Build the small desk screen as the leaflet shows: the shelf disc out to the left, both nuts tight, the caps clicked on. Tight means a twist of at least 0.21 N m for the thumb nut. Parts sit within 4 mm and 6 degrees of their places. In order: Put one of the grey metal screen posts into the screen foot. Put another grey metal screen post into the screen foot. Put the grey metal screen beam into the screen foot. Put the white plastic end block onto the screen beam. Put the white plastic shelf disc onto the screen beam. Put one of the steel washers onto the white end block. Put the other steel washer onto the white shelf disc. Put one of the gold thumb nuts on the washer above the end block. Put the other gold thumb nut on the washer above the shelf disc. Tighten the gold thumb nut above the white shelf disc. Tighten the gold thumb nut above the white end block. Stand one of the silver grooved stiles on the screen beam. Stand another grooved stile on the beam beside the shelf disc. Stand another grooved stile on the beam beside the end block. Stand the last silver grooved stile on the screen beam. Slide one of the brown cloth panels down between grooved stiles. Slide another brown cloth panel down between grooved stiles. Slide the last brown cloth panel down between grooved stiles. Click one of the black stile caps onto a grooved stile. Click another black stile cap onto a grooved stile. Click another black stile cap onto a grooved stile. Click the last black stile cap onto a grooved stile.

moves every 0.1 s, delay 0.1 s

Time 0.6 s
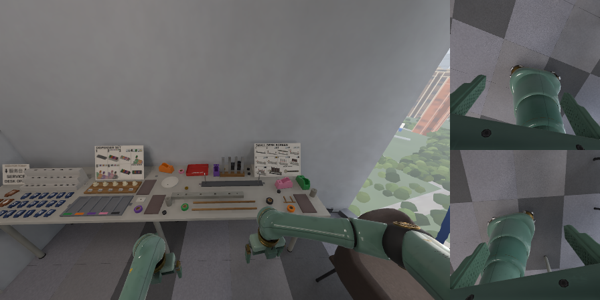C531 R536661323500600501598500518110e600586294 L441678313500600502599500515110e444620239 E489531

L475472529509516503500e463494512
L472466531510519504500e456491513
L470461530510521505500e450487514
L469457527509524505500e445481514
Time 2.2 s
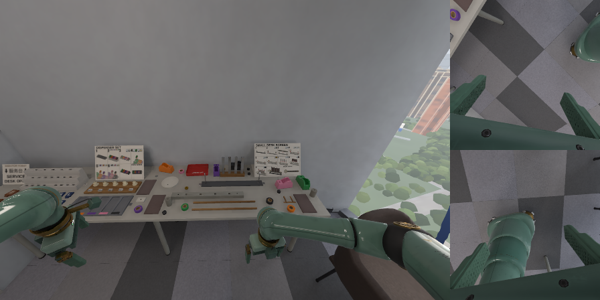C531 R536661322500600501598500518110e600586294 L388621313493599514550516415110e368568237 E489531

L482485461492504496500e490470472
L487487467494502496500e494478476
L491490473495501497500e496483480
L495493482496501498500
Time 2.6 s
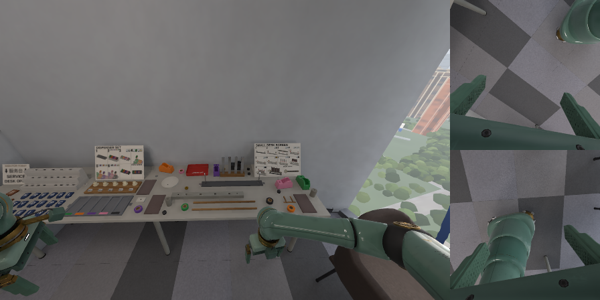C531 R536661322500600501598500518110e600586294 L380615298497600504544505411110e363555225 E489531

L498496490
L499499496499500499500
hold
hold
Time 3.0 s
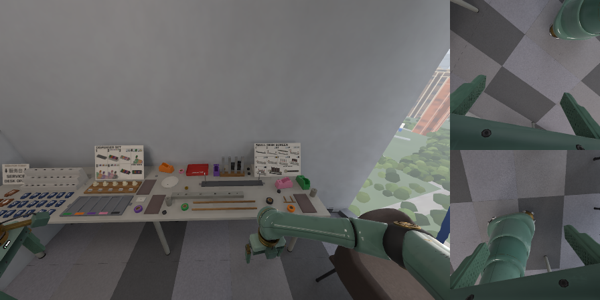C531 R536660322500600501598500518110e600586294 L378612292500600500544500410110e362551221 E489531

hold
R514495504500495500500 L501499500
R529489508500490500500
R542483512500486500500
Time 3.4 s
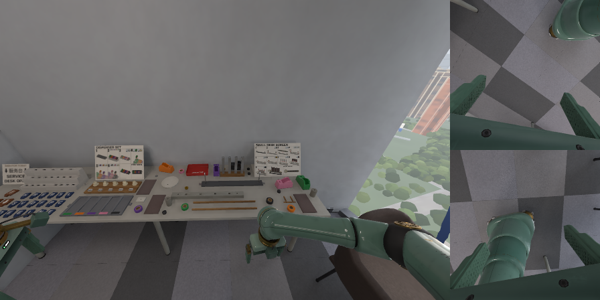C531 R538660323500600501598500521110e602585294 L378612291500600500544500410110e363551221 E489531

R547479513500483500500
R549476513500482500500
R548475513499483500500
R547474513499483500500
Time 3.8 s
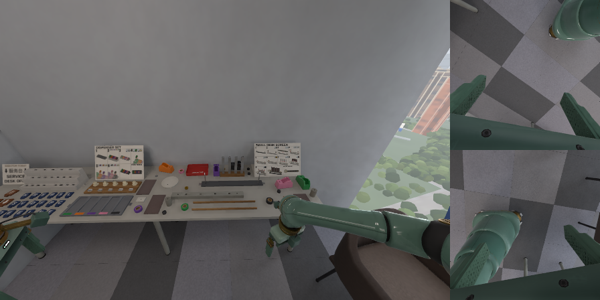C531 R556651328500600501590500543110e614575289 L378612292500600500544500410110e362551221 E489531

R547474514500482500500
R548475513500482500500
R549474513500482500500
R548474513500482500500
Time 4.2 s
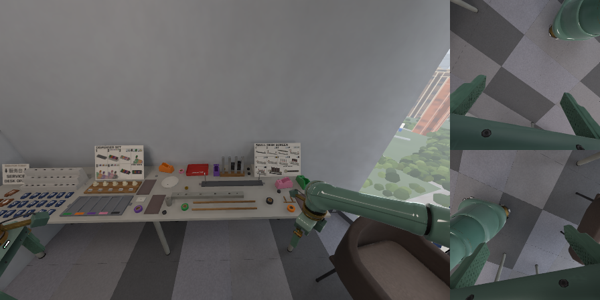C531 R576641334499600500577500564110e623565282 L378612292500600500544500410110e362551221 E489531

R548474514500482499500
R548475514500482499500
R548475513500482500500
R548475513500483500500
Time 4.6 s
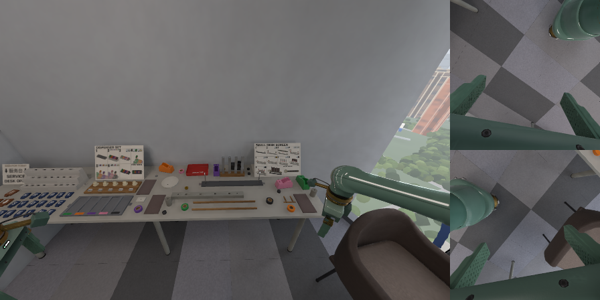C531 R596630339500600500558500582110e628558276 L378612292500600500544500410110e362551221 E489531

R548475513500483499500
R548476514500482499500
R548477514500482500500
R549479514500482500500
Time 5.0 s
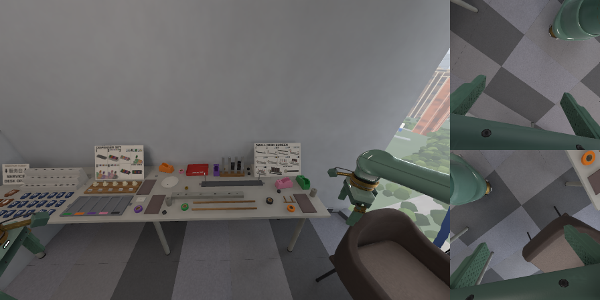C531 R616620345499600500535500594110e630554274 L378612292500600500544500410110e362551221 E489531

R548482514500483499500
R541489512501486499500
R531496509501489499500
R518499505
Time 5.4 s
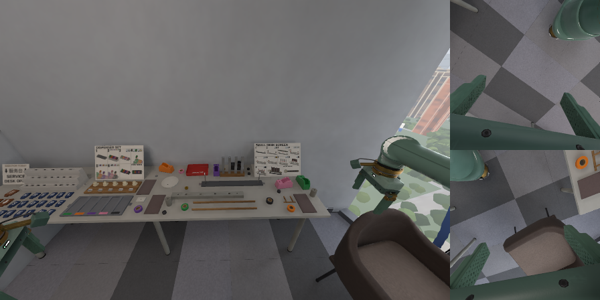C531 R635612350499600500512500599110e628554278 L378612292500600500544500410110e362551221 E489531

hold
R500500500500500499500
hold
hold
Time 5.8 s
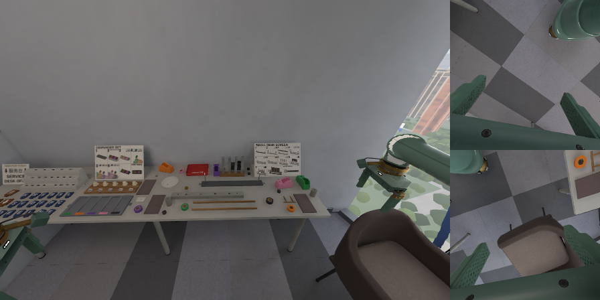C531 R640612351499600500507500600110e627555280 L378612292500600500544500410110e362551221 E489531

hold
B501500500
B503500499
B505499499
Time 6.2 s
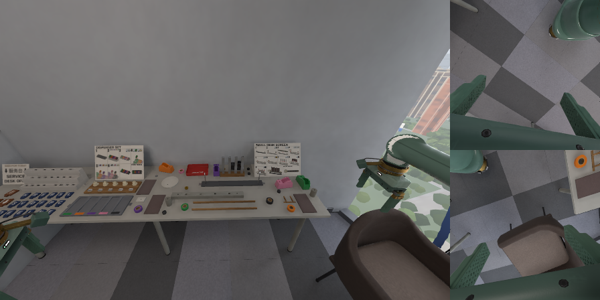C531 R640612351500600500507500600110e627555280 L378612292500600500544500410110e362551221 E489531

B507499499
B509498498
L500500500 B511498497
B513498497
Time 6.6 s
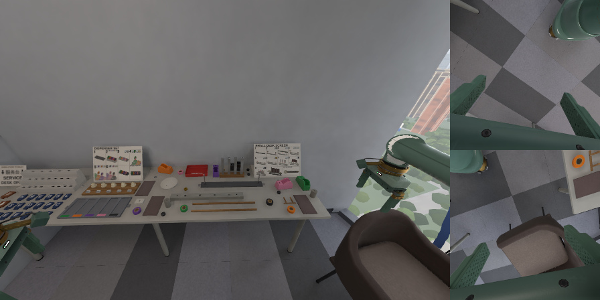C531 R640612351500600500507500600110e627555280 L378612292500600500544500410110e362551221 E489531

B516498497
B518497497
B519496496
B520496496
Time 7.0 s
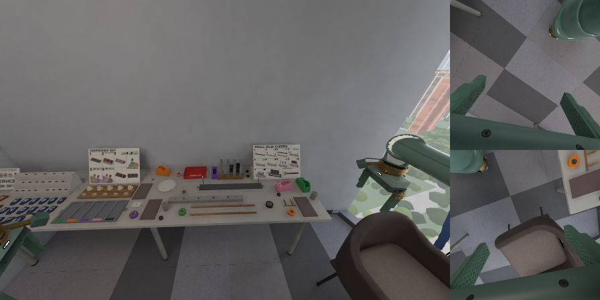C531 R640612351500600500507500600110e627555280 L378612292500600500544500410110e362551221 E489531

B522496496
B524496495
B526496495
B527496495
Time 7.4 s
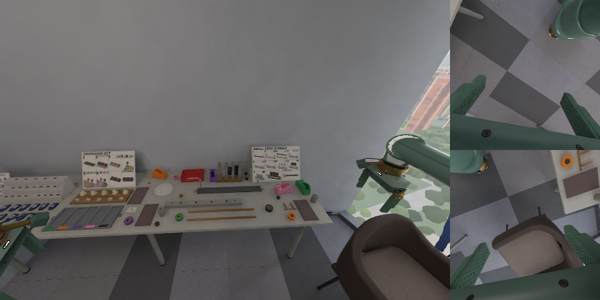C531 R640612351500600500507500600110e626555280 L378612292500600500544500410110e362551220 E489531

B529495494
B530495493
B531495494
B532495494
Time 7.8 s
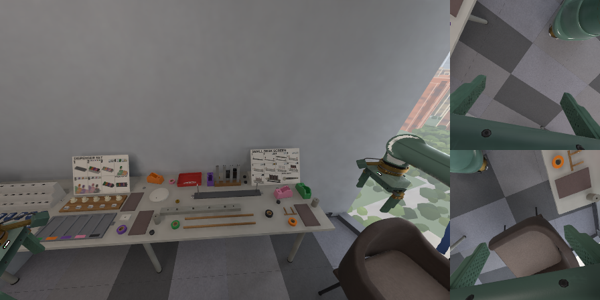C531 R639612351500600500507500600110e626555279 L378612292500600500544500410110e362551219 E489531

B533494493
B533494493
B534494493
B534494493
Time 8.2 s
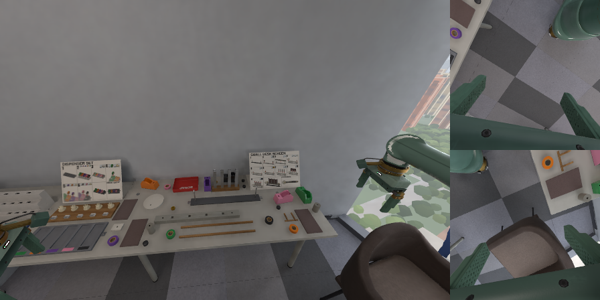C531 R640612351500600500507500600110e627555279 L378612292500600500544500410110e362551219 E489531

B535494493
B535494493
B535494493
B535494493
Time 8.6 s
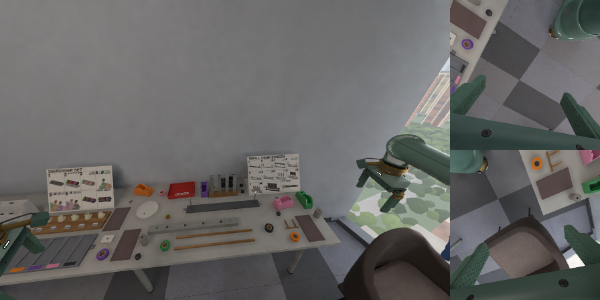C531 R640612351500600500507500600110e627555279 L378612292500600500544500410110e362551219 E489531

B535494493
B535494493
B534494493
B534495493
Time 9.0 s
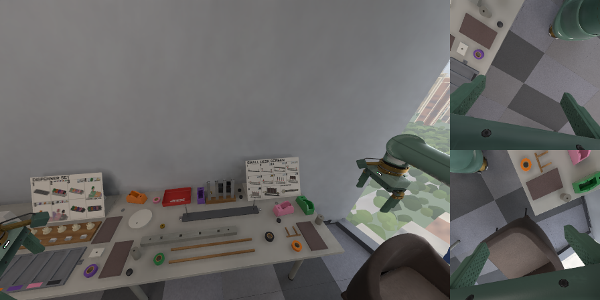C531 R640612351500600500507500600110e626555279 L378612292500600500544500410110e362551219 E489531

B533495493
B532494494
B531494494
B531495494
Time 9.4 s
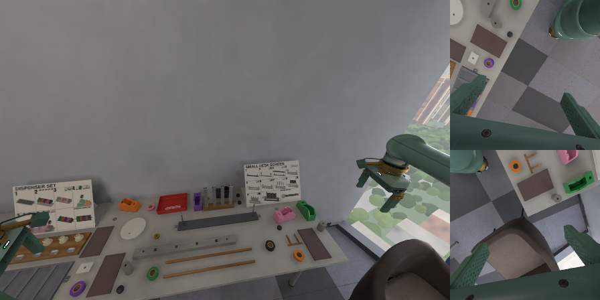C531 R640612351500600500507500600110e627555279 L378612292500600500544500410110e363551219 E489531

B529495494
B528495494
B526496495
B525496495
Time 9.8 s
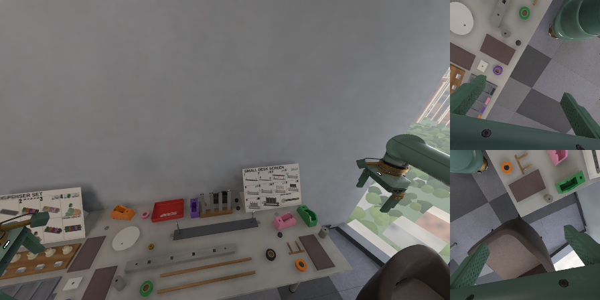C531 R640612351500600500507500600110e627555279 L378612292500600500544500410110e362551219 E489531

B524496495
B522496495
B520497496
B518497497
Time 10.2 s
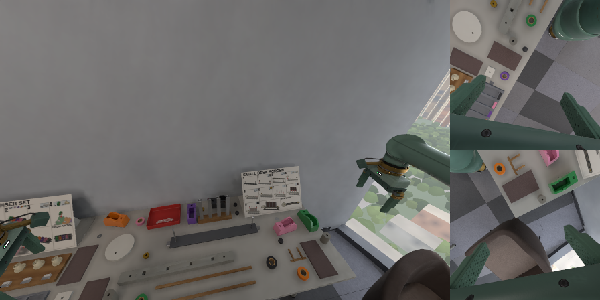C531 R640612351500600500507500600110e627555280 L378612291500600500544500410110e362551221 E489531

B516497497
B514498497
B513498497
B511498498
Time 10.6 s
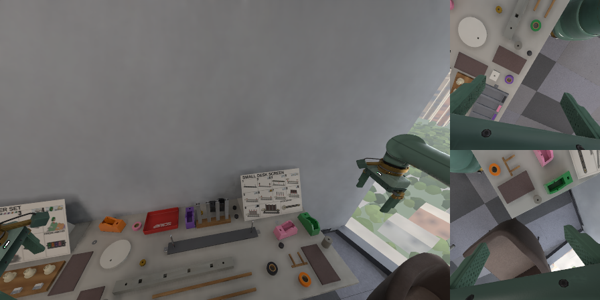C531 R640612351500600500507500600110e627555280 L378612292500600500544500410110e362551221 E489531

B508498498
B506499499
B504500499
hold
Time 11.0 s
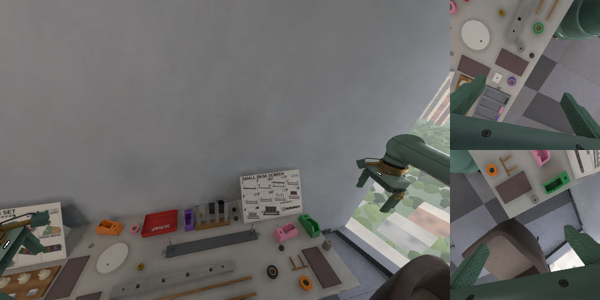C531 R639612351500600500507500600110e626555280 L378612291500600500544500410110e362551221 E489531

hold
hold
hold
hold
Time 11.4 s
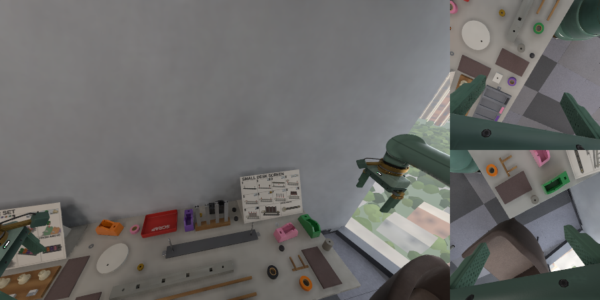C531 R640612351500600500507500600110e627555280 L378612292500600500544500410110e362551221 E489531

hold
hold
hold
R500502500 L500502500
R500507500e500509500 L500506500e500508500
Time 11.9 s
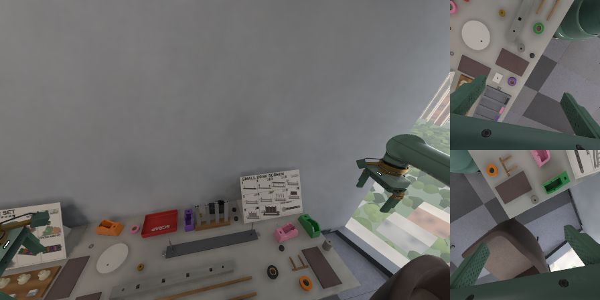C531 R640612351500600500507500600110e627555280 L378612292500600500544500410110e362551221 E489531

R500511500e500515500 L500511500e500514500
R500515499e500519500 L500515499e500518499
R500517500e500519500 L500518499e500518500
R500522499e500523500 L500522499e500522500
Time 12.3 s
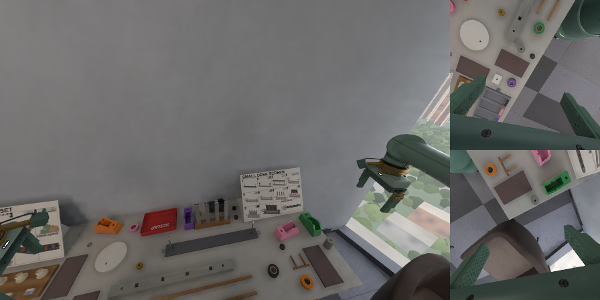C531 R640613351500600500507500600110e627555280 L378613291500600500544500410110e362551221 E489531

R500525500e500525500 L500525500e500524501
R500528500e500526500 L500528500e500525501
R500526500e500526500 L500526500e500524501
R500522500e500524500 L500523500e500523500
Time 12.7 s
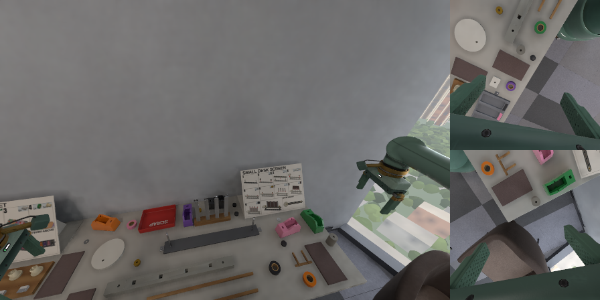C531 R640614351500600500507500600110e627556279 L378614291500600500544500410110e362551220 E489531

R500521499e500521500 L500520500e500521500
R500518499e501518500 L500518499e500518500
R500519500e501519500 L500519499e499518501
R500521500e501522500 L500521500e499521501
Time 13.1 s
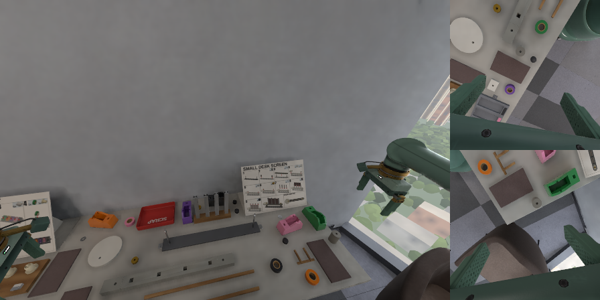C531 R640615350500600500507500600110e627558279 L379615290500600500544500410110e363553220 E489531

R500523500e501524500 L500523500e499523501
R500523500e501524500 L500523500e499523501
R500523499e501524500 L500523500e499523501
R500522499e501522500 L500522500e499522501
